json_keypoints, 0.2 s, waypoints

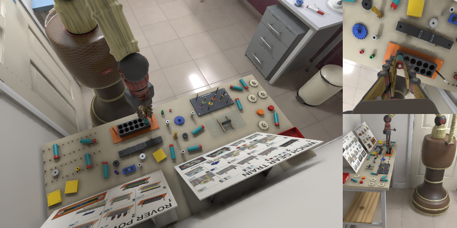R 615 11 115, 0 0 -100, 16 -99 0, 16. Base. Camera 963 -107 774, -38 28 -88, 57 82 2
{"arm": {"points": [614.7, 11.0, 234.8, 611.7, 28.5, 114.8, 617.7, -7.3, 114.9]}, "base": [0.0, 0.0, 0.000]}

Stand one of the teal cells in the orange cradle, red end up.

{"arm": {"points": [614.4, 11.4, 232.2, 612.8, 20.9, 112.2, 616.0, 1.2, 112.2]}}
